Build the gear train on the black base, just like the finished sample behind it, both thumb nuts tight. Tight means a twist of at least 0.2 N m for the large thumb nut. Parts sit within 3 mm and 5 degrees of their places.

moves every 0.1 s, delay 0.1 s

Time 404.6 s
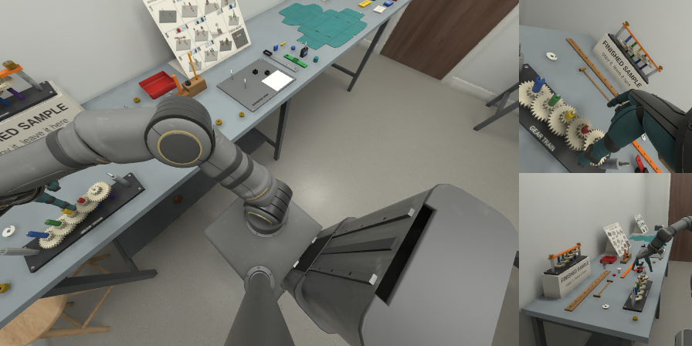C564 R373607287500600501425499566058t513491603i513587604m505537562e470554293

R510483532t500516490i500482487
R515495548500502500500t500513487i500488488
R519507560t500510490i501490495
R521513566500502500500t500510494i500497499
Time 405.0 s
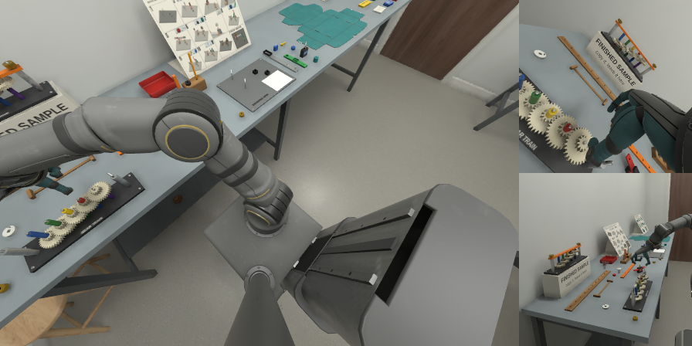C564 R376604296500600501425499567032t513508594i513568592m505537562e473552295

R522516567500502500500t500505498i500498500
R522517568500502500500i500496499e519495514
R521518568500502501500i500498500
R521518568500502501500i500499500
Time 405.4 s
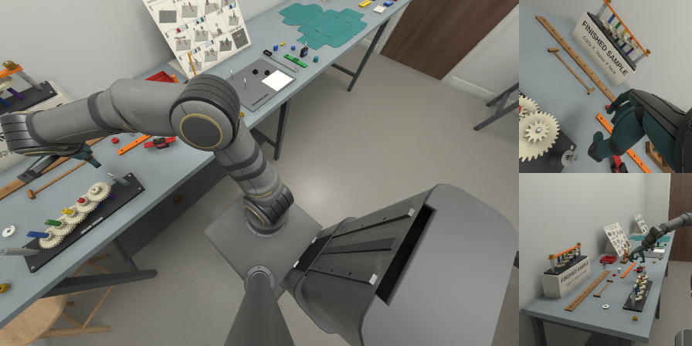C564 R383609319500600501427499568023t513514591i514562591m505537562e482549299

R521518568t500503499i500497499m500500499
R521518568501502500500t500501500i500499500m500500501
R522518567501502500500t500502500i500497500m500500499
R522518567501503500500i500501501m500500501
